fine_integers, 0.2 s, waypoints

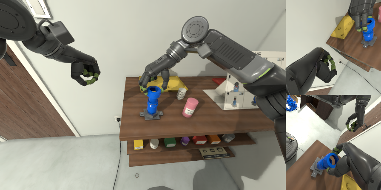R 531 -104 984, 0 0 -100, 0 100 0, 50, tips 15 14 124, 24 79 125, 7 79 125, -10 42 56, -22 42 50. L 549 130 1014, 0 0 -100, -87 50 0, 0, tips 17 -40 106, 19 -51 107, 7 -44 67, -10 -42 59, -21 -41 54. Base. Head -8 22. Camera 224 -12 1202, 78 -12 -61, -13 -99 4
53148,-10412,98395,25,31403,68,4986,1489,1406,12433,2426,7903,12521,668,7881,12502,-1048,4228,5586,-2199,4166,5045,54856,13032,101367,-15748,27148,29,0,1720,-3998,10607,1923,-5091,10749,662,-4369,6661,-964,-4159,5925,-2111,-4057,5371,0,0,0,-1321,3862

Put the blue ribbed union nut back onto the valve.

52983,-10478,97569,240,31415,10,3541,1623,3783,11936,2283,6645,12337,645,6771,12230,-1070,4252,5570,-2086,3990,5206,54838,13041,101406,-15849,27129,80,0,1745,-4305,10434,1942,-4825,10611,652,-4365,6701,-977,-4111,5961,-2073,-4020,5374,0,0,0,-1321,3862
